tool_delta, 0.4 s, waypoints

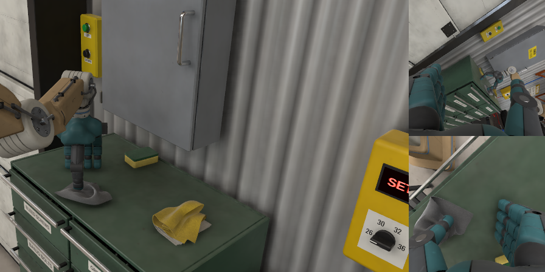R -308 608 1056, 1 100 0, -16 0 99, 103, tips 0 -70 179, 43 59 184, 14 59 184, -14 59 184, -43 59 184. L -847 534 1086, 89 3 46, 25 -87 -43, 156, tips 0 96 180, 43 -93 184, 14 -93 184, -14 -93 184, -43 -93 184. Camera 634, 4 40 92, 100 -9 0

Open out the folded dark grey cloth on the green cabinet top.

R498499502499501500553t500466496i500532499m500526501r500526501l500526501 L500500501500500500500t500499500i500501500m500501500r500501500l500501500
